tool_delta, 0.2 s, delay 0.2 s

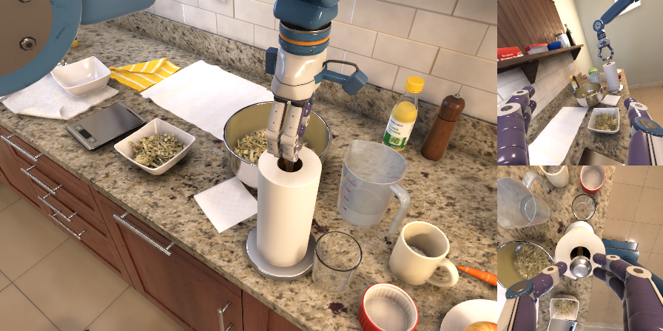R 63 347 417, -1 100 -1, -44 -1 -90, 37, tips 0 -28 145, 12 27 147, -12 27 147. L -460 289 761, 97 6 -22, -22 40 -89, 126, tips 0 75 145, 12 -74 147, -12 -74 147. Camera 633, 0 69 72, 100 1 0

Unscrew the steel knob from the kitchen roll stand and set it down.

R500500500500500499491t500505500i500494500m500495500 L500500500500500500500
